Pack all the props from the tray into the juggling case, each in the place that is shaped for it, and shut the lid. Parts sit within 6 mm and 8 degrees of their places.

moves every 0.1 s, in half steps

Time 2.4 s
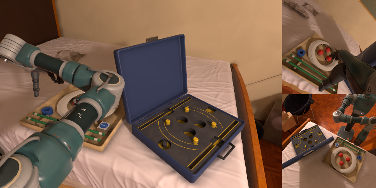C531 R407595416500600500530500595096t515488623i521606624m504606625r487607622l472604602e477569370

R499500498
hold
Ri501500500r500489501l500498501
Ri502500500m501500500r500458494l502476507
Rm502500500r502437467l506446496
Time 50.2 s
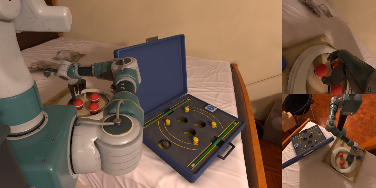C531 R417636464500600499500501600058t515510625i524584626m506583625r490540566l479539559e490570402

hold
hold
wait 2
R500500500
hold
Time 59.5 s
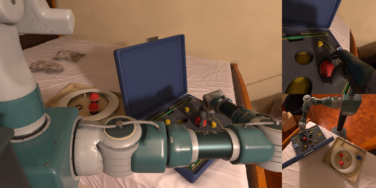C531 R582644426500600500530500595053t515510624i524578626m506578625r490542558l478541552e577572323

Rt499508499
hold
hold
Rt500506500i499497500m500497500
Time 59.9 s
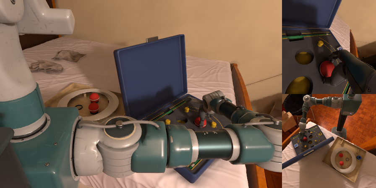C531 R582645426500600500530500595053t514510624i524578626m506578625r490542558l478541552e577572323

R497496500t500502500i500499500m500499500
R497492500t500499500i500501500m500501500
R497488500t500499500
R497476497t500498500i500502500m500502500
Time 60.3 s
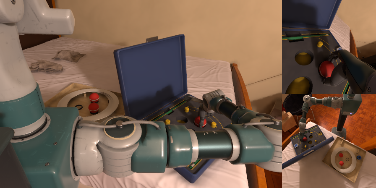C531 R582643426500600500530500595056t514509624i524580626m506579625r490542558l478541552e577572323

R495464497t500498500i500503500m500503500
R486456493t501495500i500508500m500508500r500500502l500500502
R474454488t501497500r500500504l500499504
R459464479t501500500r500499503
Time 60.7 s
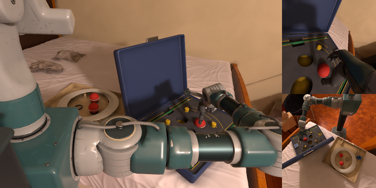C531 R578635425500600500530500595067t515505624i524587626m506587625r490542561l478540555e577572320

R451480473r500500502l500500503
R457492476r500500502l500500502
R467496483
R481498490r500500502l500500501
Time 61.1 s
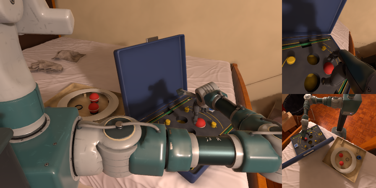C531 R571633421500600500530500595066t515506624i524588626m506587625r490541563l478540558e577572316

Rr500500502l501500501
hold
Rr500500502
Rr500499501l500499501 B500501500
Rr500499501 B500507498
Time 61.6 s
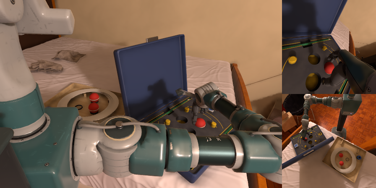C531 R570633421500600500530500595066t515506624i524588626m506587625r490541565l479539559e577572316

B501519494
B502534489
B503547485
B503557482
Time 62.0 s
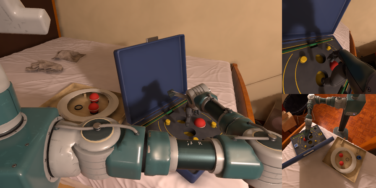C531 R560633417500600500533500594066t515506624i524588626m506587625r490540566l479539559e566572312

B504563480
B504566479
B504566479
B504564480
